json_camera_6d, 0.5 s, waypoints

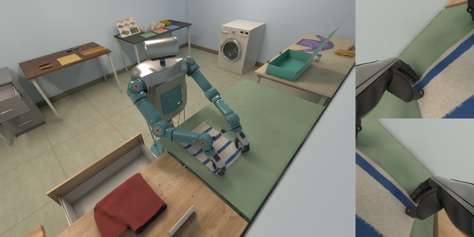R 242 311 1021, 7 74 67, 64 48 -60, 24, tips 15 27 124, 21 67 125, 4 65 125. L 415 204 1122, 7 74 66, -65 -47 60, 24, tips 15 -27 124, 21 -66 125, 4 -66 125. Base. Camera 1745, -7 -74 -67
{"right": {"position": [0.242, 0.311, 1.021], "rotation": [0.768, -0.465, 0.440, 0.637, 0.482, -0.602], "gripper": 0.024, "thumb": [0.015, 0.027, 0.124], "index": [0.021, 0.067, 0.125], "middle": [0.004, 0.065, 0.125]}, "left": {"position": [0.415, 0.204, 1.122], "rotation": [-0.760, 0.473, -0.446, -0.646, -0.472, 0.600], "gripper": 0.024, "thumb": [0.015, -0.027, 0.124], "index": [0.021, -0.066, 0.125], "middle": [0.004, -0.066, 0.125]}, "base": [0.000, 0.000, 0.000]}

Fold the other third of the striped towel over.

{"right": {"position": [0.240, 0.312, 1.025], "rotation": [0.769, -0.464, 0.440, 0.636, 0.485, -0.600], "gripper": 0.000, "thumb": [0.017, 0.048, 0.119], "index": [0.021, 0.053, 0.122], "middle": [0.004, 0.056, 0.123]}, "left": {"position": [0.414, 0.205, 1.127], "rotation": [-0.759, 0.474, -0.446, -0.647, -0.475, 0.597], "gripper": 0.000, "thumb": [0.017, -0.046, 0.119], "index": [0.021, -0.051, 0.121], "middle": [0.004, -0.058, 0.123]}, "base": [0.000, 0.000, 0.000]}
